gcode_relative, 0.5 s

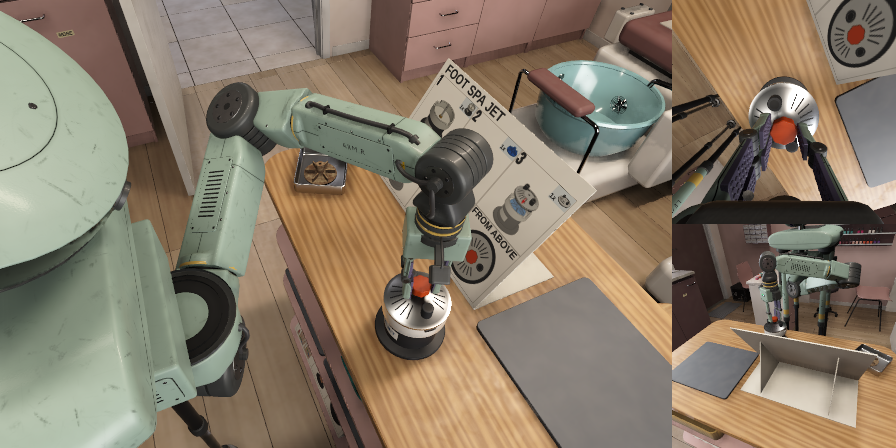R 572 -6 155, 0 0 -100, 89 -46 0, 32. Base. Camera 294 -310 752, 25 60 -76, 92 -39 0

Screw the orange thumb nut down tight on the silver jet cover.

G91 G1 X0.8 Y-0.4 Z0.0 A-0.1 B0.0 C-60.7 S22.8
